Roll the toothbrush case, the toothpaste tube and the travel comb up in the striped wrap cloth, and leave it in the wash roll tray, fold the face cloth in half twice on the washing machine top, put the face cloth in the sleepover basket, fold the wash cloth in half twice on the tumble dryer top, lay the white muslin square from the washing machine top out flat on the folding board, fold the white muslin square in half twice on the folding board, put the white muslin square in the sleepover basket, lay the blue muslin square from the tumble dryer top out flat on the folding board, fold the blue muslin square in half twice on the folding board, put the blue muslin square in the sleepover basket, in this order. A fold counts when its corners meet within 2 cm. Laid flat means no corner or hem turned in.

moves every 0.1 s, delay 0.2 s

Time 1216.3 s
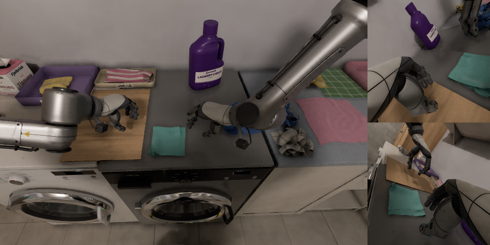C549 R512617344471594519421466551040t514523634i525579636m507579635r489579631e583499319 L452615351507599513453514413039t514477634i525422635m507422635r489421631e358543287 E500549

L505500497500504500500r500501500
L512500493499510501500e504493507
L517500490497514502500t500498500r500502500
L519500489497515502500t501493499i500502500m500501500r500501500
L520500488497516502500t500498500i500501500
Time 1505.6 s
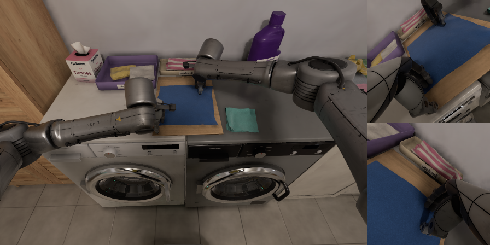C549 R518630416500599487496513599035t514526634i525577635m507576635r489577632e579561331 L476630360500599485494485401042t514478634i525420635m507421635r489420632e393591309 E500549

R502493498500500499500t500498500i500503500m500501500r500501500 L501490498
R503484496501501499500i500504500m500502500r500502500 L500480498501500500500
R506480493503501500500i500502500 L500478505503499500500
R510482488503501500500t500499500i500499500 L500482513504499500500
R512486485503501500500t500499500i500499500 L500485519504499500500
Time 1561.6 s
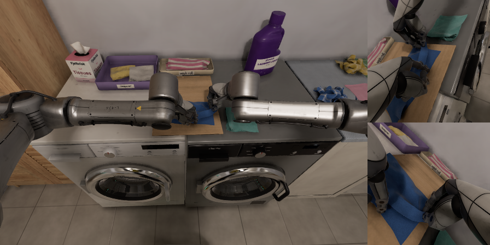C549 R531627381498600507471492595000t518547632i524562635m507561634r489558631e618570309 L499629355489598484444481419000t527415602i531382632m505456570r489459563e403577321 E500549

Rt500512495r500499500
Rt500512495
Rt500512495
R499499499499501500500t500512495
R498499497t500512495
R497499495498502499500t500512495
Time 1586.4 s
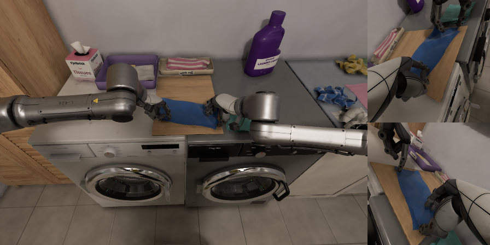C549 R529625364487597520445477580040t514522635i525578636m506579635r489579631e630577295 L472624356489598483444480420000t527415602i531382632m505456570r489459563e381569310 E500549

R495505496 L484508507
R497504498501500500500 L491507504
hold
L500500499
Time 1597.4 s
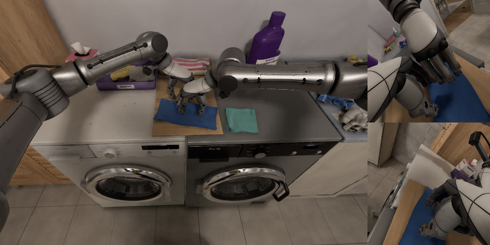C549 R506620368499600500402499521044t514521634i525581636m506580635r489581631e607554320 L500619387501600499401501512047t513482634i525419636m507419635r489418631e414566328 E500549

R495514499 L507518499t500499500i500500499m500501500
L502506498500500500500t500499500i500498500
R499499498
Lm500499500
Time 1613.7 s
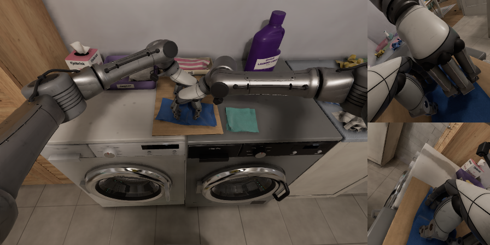C549 R503626368499600500402499518047t513520634i525582635m506583636r489583632e603558322 L504627388501600500402501518045t514480634i525418635m506419635r489418632e423570329 E500549

Rt500501500r500499500
Li500501500r500501500
R500501499501499500500 L499501499t500498500m500501500
R499503500501498500500i500499500m500499500 L499503500500499500500t500500501m501500500
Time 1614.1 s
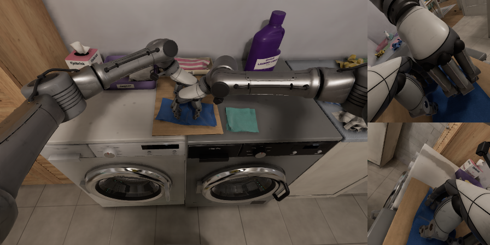C549 R503626368498600500402498519047t513519634i525582635m506582636r489582632e603558322 L504626388501600500402501518045t514480634i525418635m506418635r489418632e423569329 E500549

R499505501500498500500t500502500 L500505500t500500501m501500500r500502500
R499505501500498500500t500501500r500499500 L500505500500498500500t500494499i500504500m500502500r500503500
R499505501501498500500 L500505499t501497499i500502500
R499505500501498500500 L500505499500498500500t500496499m499501500
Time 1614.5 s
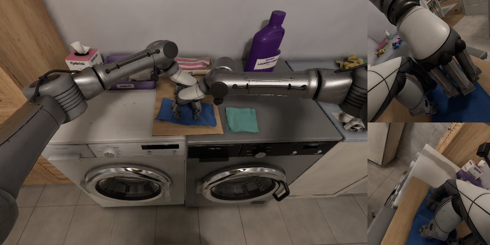C549 R502628369498600500401498517045t514520634i525581635m506581636r489582632e602559322 L504628389501600499401501517044t514479635i525419635m507418635r489420632e423570329 E500549

R499503500 L500503499t500493499i500503499m500502500
R500501499500499500500 L500501499t500501500i500501500
Lt500499500i500502500m500501500r500503500
R500499499 Lt499504501i500499501m500501500r500500499
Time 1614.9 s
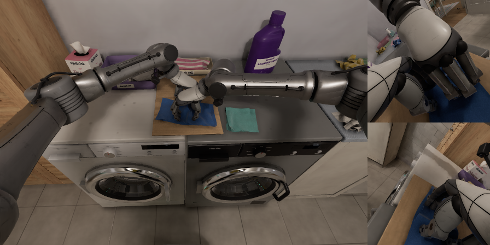C549 R502630369498600501401498514044t514520634i525581635m506581635r489581632e601560322 L504630389501600499401501515034t515472633i525423635m506421635r489422632e423571329 E500549

Lr500499500
R499501499 L500500499i500499500
R499503499 L500502499
R500504499 L500504499
R500504499 L499504499
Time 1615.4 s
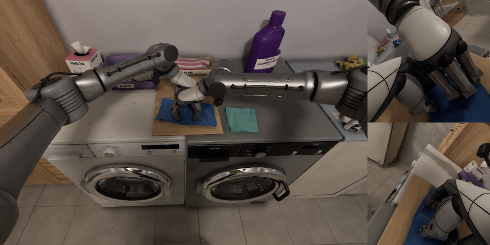C549 R502630369498600501401498514044t514520634i525581635m506581635r489581632e601560322 L505630389501600499401501515037t514476634i525422636m507422635r489422631e424572329 E500549

R500505499 L499505499
R500504499 L499504499
Rt500501500
L499504499500500499500
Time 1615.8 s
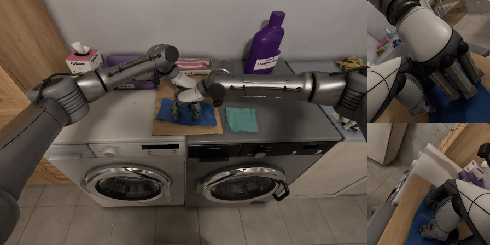C549 R502631370498600501401498514044t514520634i525581635m506581635r489581632e601561323 L505631390501600500401501515038t514476634i525422635m507422635r489422631e424572330 E500549

L499503499
R500503499
Rt500501501
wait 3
R500503499500500501500
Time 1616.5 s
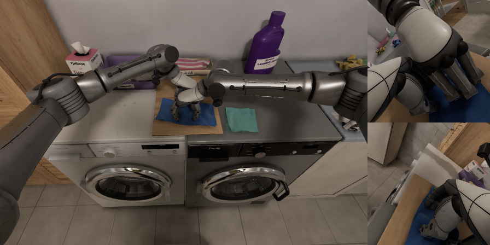C549 R502631370499600501401499514044t514521634i525581635m506581635r489581632e601561323 L505631390501600500401501515038t514476634i525422635m507422635r489422631e424572330 E500549

L499503499500500500500
R500503499500500500500t500501500
R500503499500500499500
L499503499500500500500
Rt500500499 Lt500501500
hold
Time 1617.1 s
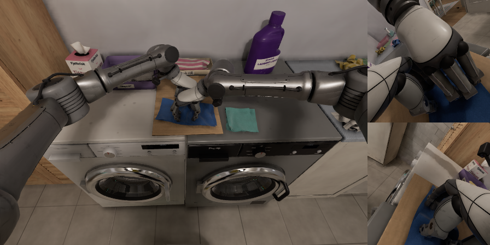C549 R502631370500600501401499514044t514521635i525581635m506581635r489581632e600561323 L505631390500600500401500515038t514476634i525422635m507422635r489422631e424572330 E500549

R500503499
hold
hold
R501503498t500502500i500498500m500499500r500498500 Lr500502500
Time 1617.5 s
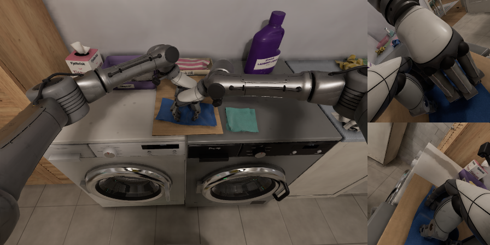C549 R502631370499600501401499514044t514521634i525580635m506581635r489581632e600561323 L505631390500600500401500515038t514476634i525423635m507422635r489422631e424572329 E500549

R503503498t500504500r500496500 L500503499t500496500i500502500m500501500r500505500
R505504498499500500500t501510499i499494499m500497499r500494500 Lt501490498i500505499m500502499r500505500
R506504498t501517497i499490498m500495499 L501503499t501484497i499508499m500504499r500504500
R506503498500500501500t501518496i499489498m500494499r500497500 L501503498t501483496i499509498m500505499r500503500
R505503498t501514497i500492499m500494499r500497500 L501502499t500489498i499507499m500504500
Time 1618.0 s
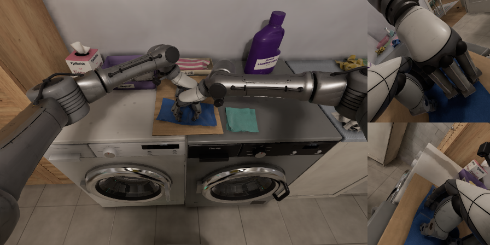C549 R503631370499600501401499514036t515526633i524577635m506578635r489576632e601561323 L505631389500600500401500515030t515471633i525425635m507424634r489426631e424572329 E500549

R504502498t500508498i500494499m500495499r500496500 L500502499500500500500t499495499i500505499m500504500r500503500
R505502498t499503500i500496500m500496500r500495500 L500502499t499501501i500502501r500504500
R505502498500500500500t498500500m500497500r500495500 L500503499t498503501i500500501
R506503498500500501500t498498502m500498501r500496500 L500503499500500500500t498505502i500498501m500499501r500500499
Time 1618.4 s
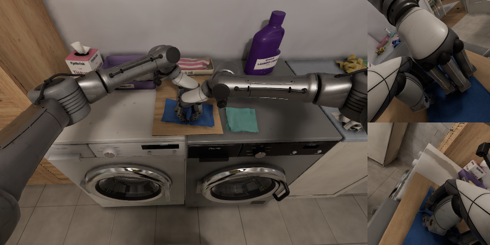C549 R505631369498600501401497514011t518542630i524567633m506571633r489572632e603561321 L506631389501600500401501515011t517459631i524433633m507430634r489430631e425572329 E500549

R505503498t498496502i500500501r500496500 L500503499t498509502i501495501m500498501r500496500
Rt498495502i500501501 Lt498510502i501494501m500497501r500495500
R502504498t498494502r500497500 Lt498510502i501494501m500497501
Rt498494502 Lt498510502i501494502m500497501
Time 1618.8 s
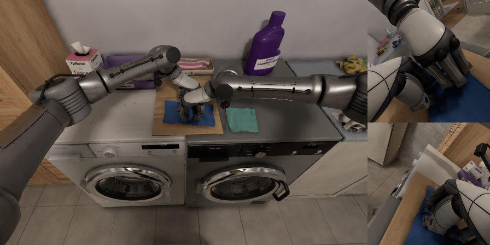C549 R507631369496600502401496514011t517541631i524567634m506569634r489567632e605562320 L507631389501600500401501515016t516463632i524432634m506430634r489429631e425573330 E500549

Rt498493502i501501501m500500501 Lt498510502
L499504499t498510502i500496501m500498501
Li500496501
Rm500499500r500498499 Lt499508501
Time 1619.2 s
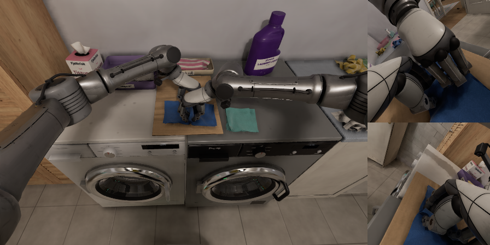C549 R507631369496600502401496514013t517539632i524567635m506569635r489565632e606562320 L507631389501600500401501515026t515470634i525428635m506427635r489427631e425573330 E500549

Rt499494502 Lm500501500
Lt500501501i500501500m500502500r500502500
R502504498i500501500m500501500r500501500 L499504499499499499500t500496499i500503499r500505500
R503504498500500500500r500504500 L500504499t501488498i499507499m500503499r500505500
R503504498500500501500t499499501i500499500m500499500r499500500 L502503499500500499500t502481495i499511497m500505498r500504500
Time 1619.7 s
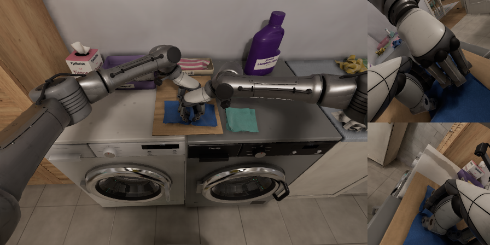C548 R507631369496600502401496514014t517538633i525567635m506568635r489565631e605562320 L507631389501600500401501515028t515472634i525427636m506428636r489428631e426572330 E500549

R504504498t500503499i500496499m500497499r500497500 L503503498500500498500t501482495i499509497m500505498
R504504498499500501500t500509497i499492498m500495499 L503502498t501487496i499507498m500505499r500503500
R503503498500500501500t500512496i499491497m500495498 L501501499500500499500t500493498i500505499
R502503498t500511497 Lt499494498r500503500
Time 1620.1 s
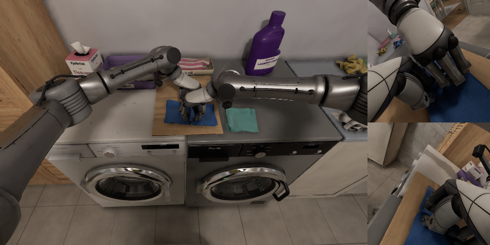C549 R508631369495600502401495514010t517541632i525566634m506567635r488565632e606562319 L508631389503600500401503515004t518455630i524437633m506433633r489433631e425573329 E500549

Rt500509497i499494498m500496499r500498500 L500502499t500493498i500506499m500503500r500503500
R500503498t500509497 L500503499t500492497r500503500
Rt500509497m500495499 Lt500491497m500503499
Rt500509497i499493498r500498499 Lt500490496i499506498m500503499r500503500
R500504498499500500500t500509496r500497499 Lt500490496
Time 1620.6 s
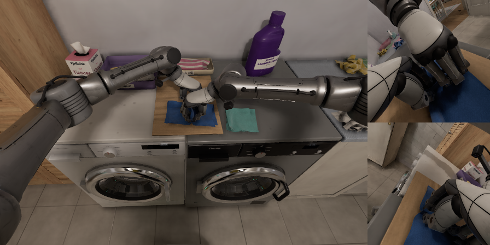C549 R509631369494600502401494514003t518545631i524563634m506565634r489564632e607562319 L508631389504600500401504515002t518455631i524439634m507436634r489436632e426574329 E500549

Rt500510496 Lt500490496m500503499
Rt500510497m500495499 Lt500490496
Rt500510497 Lt500490496
Rt500510496i499493498 Lt500490496i499507498
Rt500511496i499492498m500495498r500497500 Lt500490496
Rt500511496 Lt500490496m500503499
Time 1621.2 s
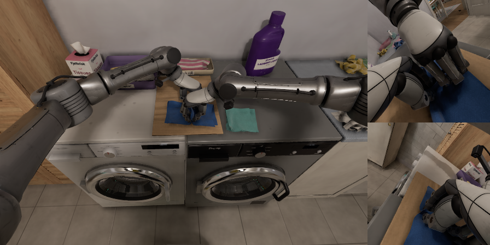C549 R509631369494600502401494513002t518545632i524562634m506565635r489563632e607562319 L508631389504600500401504515002t518455631i524439634m507436634r489438632e426574329 E500549

Rt500511496 Lt500490496r500502499
R501503498t500511495m500494498r500497499 L499502499t500490496
R501500498t500512495 L499499499500500500500t500490496m499504499
R501496498t500512495 L499495499t500490496
R500493498t500511496 L499492499t500490497
R500490498t500511496 L499489499t500490496m500503499
R500489498t500512496i500493497 L499489499t500490496i499508497r500501500
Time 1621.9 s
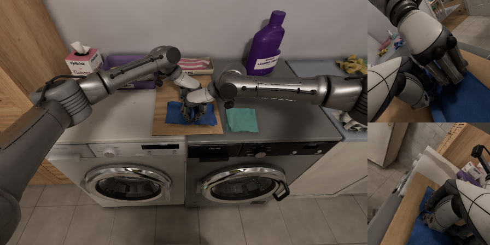C549 R509630369494600501401494513001t518545632i524561634m506563635r489562632e608562318 L508631388504600499401504515001t518455631i524438634m506437634r489439631e425573329 E500549

R499489498t500511496 L499489499t500490496r500502500
R499490498t500511495i499492497r500497499 L499490499t500490496
R500491499t500511495 L499491499t500490496r500501500
R500494499t500511495 L499494499t500490496
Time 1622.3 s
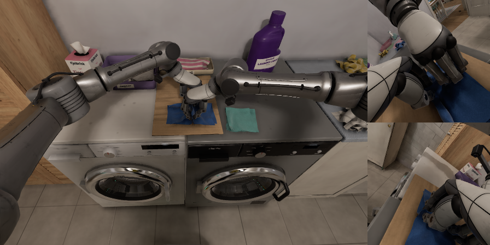C549 R509626368494600502401494514000t518546632i525561634m506563635r489561632e608560318 L508627388504600500401504515000t518454631i524438634m506437634r489440631e424571329 E500549

Rt500512496m500495498 Lt500490496
Rt500512496 Lt500490496
Rt500512496 Lt500490496
Rt500512495m500494498 Lt500490496
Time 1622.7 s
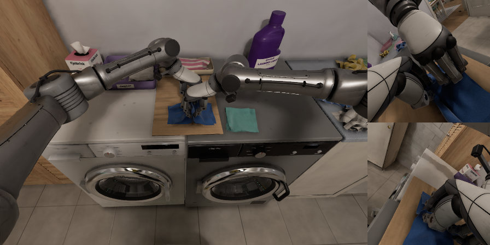C549 R509624368494600501401494514000t518546632i524561634m506563635r489561632e608558318 L508624388504600499401504515000t518454631i524438634m506437634r489440632e424570329 E500549

Rt500512495 L499498499t500490496
R500495498t500512495 L499495499t500490496
R500492498t500512495r500497499 L499491499t500490496
R499490498t500512495 L500490498t500490496
R499490499t500512495 L500490498t500490496
R499490499t500512495 L499489499t500490496
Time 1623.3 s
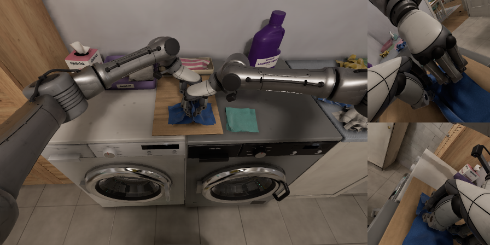C549 R509623368494600501401494513000t518546632i524561634m506563635r488561632e609558318 L508623388504600499401504515000t518454631i524438634m506437634r489440632e423570329 E500549

R500490499t500512495 L499489499t500490496
R499489499t500512495 L499489498t500490496
R499490499t500512495 L499490498t500490496
R499494499t500512495 Lt500490496
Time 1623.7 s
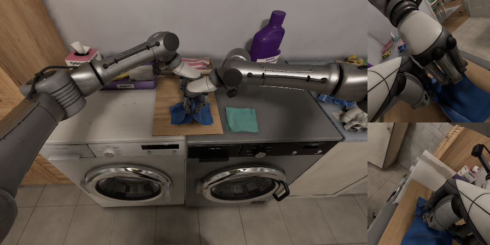C549 R509619368494600502401494514000t518546632i524561634m506563635r488560632e609555318 L508619388504600500401504515000t518454631i524438634m506437634r489440632e423568330 E500549

Rt500512495 L500498499t500490496
Rt500512495 L500499499t500490496
Rt500512495 Lt500490496
Rt500512495 Lt500490496
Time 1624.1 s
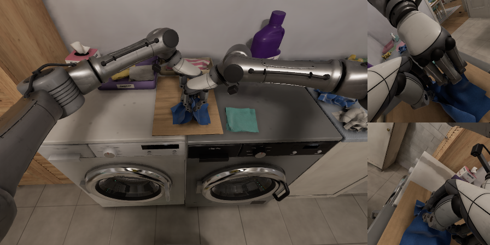C549 R509616369494600501401494514000t518546632i524561634m506563635r488560632e609554319 L508616388504600499401504515000t518454631i524438634m506437634r489440632e423567330 E500549

Rt500512495 Lt500490496
R500498498t500512495 Lt500490496
R499493498500498499500t500512495 L499494499500498501500t500490496
R499487498500496498500t500512495 L499487499500495501500t500490496
R498484498500494498500t500512495 L500483499500493502500t500490496e497488501
R498484498500493498500t500512495 L500482498500493502500t500490496e497488501
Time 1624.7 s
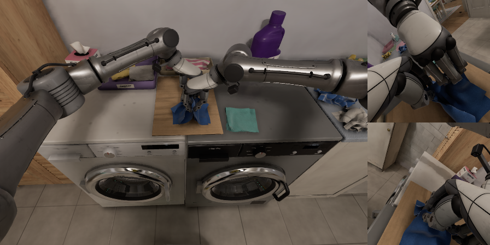C549 R509615368495600501401495513000t518546632i524561634m506563635r488560632e609554319 L508616388503600499401504514000t518454631i524438634m506437634r489440632e422566330 E500549

R498483499500493497500t500512495 L500482499500493502500t500490496e498489501
R499483499499494497500t500512495 L499483499500493501500t500490496e497490501
R498484498499495498500t500512495 L498484498500494501500t500490496
R496484498500495499500t500512495 L495484498500495501500t500490496
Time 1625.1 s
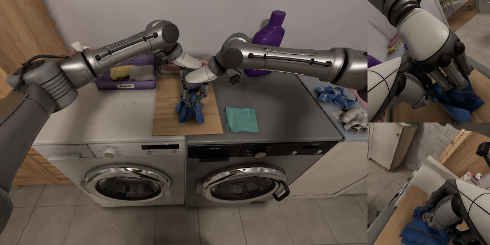C549 R508609368498600501400498503000t518546632i524561634m506563635r488559631e607550320 L508609388501600499400501503000t518454631i524438634m506437634r489440632e420561330 E500549

R495485498500496499500t500512495e492492505 L493484498500496500500t500490497
R495484498500496500500t500512495e492492505 L492484499500496500500t500490497
R494484499500496500500t500512495 L492484499500496500500t500489496m500504499
R494485498500496500500t500512495 L492485499500497500500t500489496i499509498r500501500
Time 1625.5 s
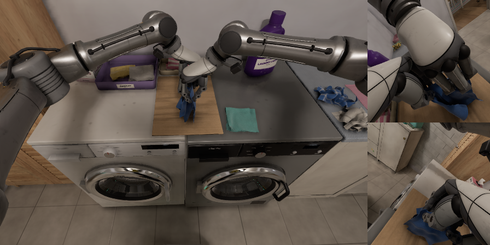C549 R507603368500600500400500496000t518546632i524561634m506563635r488559631e604546322 L507602388500600499400500495000t518454631i524438634m506437634r489440632e417557330 E500549

R496489498t500512495 L495489499500498500500t500489495i499509497
Rt500512495 Lt500489496i499510497m500505498
Rt500512495 Lt500488495r500501500
Rt500512495 Lt501488495
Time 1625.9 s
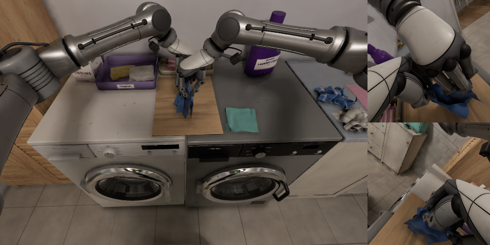C549 R505597368500600501400500491000t518546632i524561634m506563635r488559631e602544323 L504597388500600499400500491000t518454632i524438635m506437635r489441632e414554330 E500549

Rt500512495 L499500499t501488495
Rt500512495 Lt501488495
Rt500512495 Lt501488495
Rt500512495 Lt501488495
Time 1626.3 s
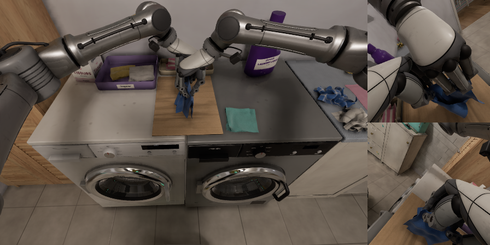C549 R505597368500600500400500491000t518546632i524561634m506563635r488559631e602544323 L504597388500600499400499491000t518454632i524439635m507437635r489441632e413554329 E500549

Rt500512495 Lt501488495
Rt500512495 Lt501488495
Rt500512495 Lt501488495
Rt500512495 Lt501488495
Rt500512495 Lt501488495
Rt500512495 Lt501488495
R498499497500496500500t500512495 L496499496500496500500t501488495
R496498494500490500500t500512495 L490499491501491500500t501488495
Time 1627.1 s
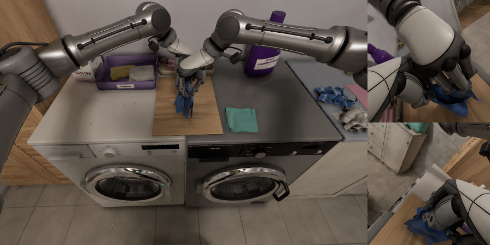C549 R505597368500600500400500491000t518546632i524561634m506563635r488559631e602544323 L504597388500600499400499491000t518454632i524439635m507437635r489441632e413554329 E500549

R494498491500487500500t500512495 L486499488501487500500t501488495
R494499490500487500500t500512495 L485499487500486499500t501488495
R495499491500487499500t500512495 L486499487500487499500t501488495
R495499493500487499500t500512495 L486500488500487500500t501488495
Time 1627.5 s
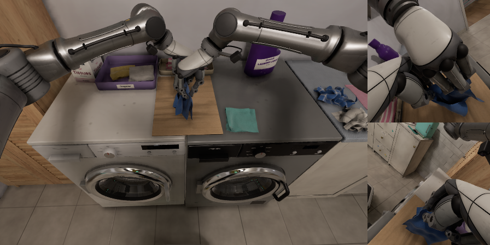C549 R504597366499600500402499479000t518546632i524561634m506563635r488559631e600545324 L500597385499600500402499479000t518454632i524439635m507437635r489441632e407554327 E500549

R494499492500486500500t500512495 L486500489500487500500t501488495
R495499492500486500500t500512495 L487500488500487500500t501488495
R495499491500487500500t500512495e486501507 L487500488500487500500t501488495
R495499491499487500500t500512495e485500506 L486500488500487500500t501488495e486500492
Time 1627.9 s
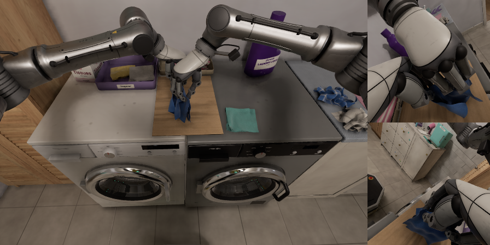C549 R502597363500600500408500460000t518546632i524561634m506563635r488559631e595546326 L494597381500600500408500460000t518454632i524439635m507437635r489441632e397555323 E500549

R496499491499487500500t501512495 L488500487499486501500t501488495
R498499491499487501500t501512495 L491498486499487501500t501488495
R500500491498487501500t501512495 L493500484498487502500t501488495
R500499491497487501500t501512495 L494499485498487502500t501488495
